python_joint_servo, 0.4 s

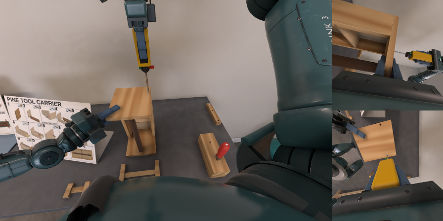R joints 127 26 -105 75 -59 101 -23, 493 -143 461, 0 -1 -100, 94 -33 1, 42. L joints 82 48 -110 118 95 22 -111, 451 -6 292, 41 -91 0, 0 0 100, 15. Torso joints 480. Base. Head -26 45. Camera 101 -35 591, 64 -31 -70, -44 -90 0
right.servo_j([2.217, 0.450, -1.839, 1.309, -1.032, 1.757, -0.404])
right.gripper.move(0.042)
left.servo_j([1.436, 0.837, -1.919, 2.053, 1.664, 0.375, -1.939])
left.gripper.move(0.015)
torso.move(0.480)
base.move(0.000, 0.000, 0.000)
head.move(-0.450, 0.781)

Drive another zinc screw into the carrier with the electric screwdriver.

right.servo_j([2.199, 0.457, -1.848, 1.323, -1.034, 1.743, -0.394])
right.gripper.move(0.032)
left.servo_j([1.438, 0.836, -1.919, 2.050, 1.658, 0.372, -1.930])
left.gripper.move(0.000)
head.move(-0.449, 0.781)
